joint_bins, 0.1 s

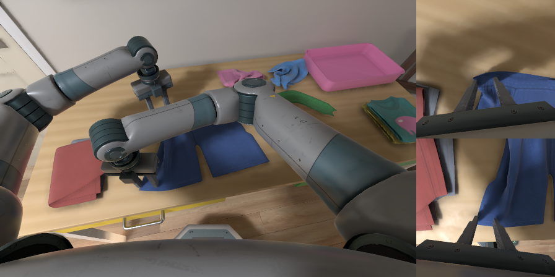R joints 70 -13 -94 106 71 -96 118, 325 199 785, 0 0 -100, 1 -100 0, 44. L joints 66 35 -71 97 70 -97 93, 622 194 790, 0 1 -100, 58 -82 0, 47. Torso joints 648. Base. Head 0 57. Camera 126 2 1359, 54 0 -84, 0 -100 0

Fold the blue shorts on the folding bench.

128 128 128 128 128 128 128 88 128 128 128 128 128 128 128 90 128 128 128 128 128 128
